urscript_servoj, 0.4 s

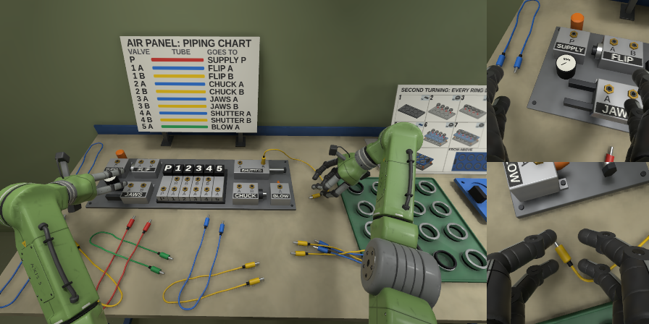R joints 21 7 71 29 87 -138 58, 581 -241 58, 14 52 -84, 96 -26 0, 21, tips 18 -18 147, 18 18 147, -18 19 147, -18 -18 147. L joints 34 -35 81 77 44 -90 97, 540 419 120, 75 15 -64, 20 -98 0, 126, tips 18 74 147, 18 -74 147, -18 -74 147, -18 74 147. Torso joints 671. Base. Head 0 46. Camera 114 0 639, 70 0 -72, 0 -100 0
servoj([0.3585, 0.1274, 1.2410, 0.5141, 1.5122, -2.4050, 1.0093]) # right
rq_move(213) # right
set_thumb([0.018, -0.018, 0.147]) # right
set_index([0.018, 0.018, 0.147]) # right
set_middle([-0.018, 0.019, 0.147]) # right
set_ring([-0.018, -0.018, 0.147]) # right
servoj([0.5970, -0.6052, 1.4065, 1.3434, 0.7750, -1.5772, 1.6937]) # left
rq_move(0) # left
set_thumb([0.018, 0.074, 0.147]) # left
set_index([0.018, -0.074, 0.147]) # left
set_middle([-0.018, -0.074, 0.147]) # left
set_ring([-0.018, 0.074, 0.147]) # left
set_torso([0.671])
set_base([0.000, 0.000, 0.0000])
set_head([0.0005, 0.7976])

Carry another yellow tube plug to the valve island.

servoj([0.2672, 0.2148, 1.2153, 0.4612, 1.4263, -2.5400, 0.9560]) # right
rq_move(212) # right
set_index([0.018, 0.019, 0.147]) # right
set_base([0.000, 0.000, -0.0001])
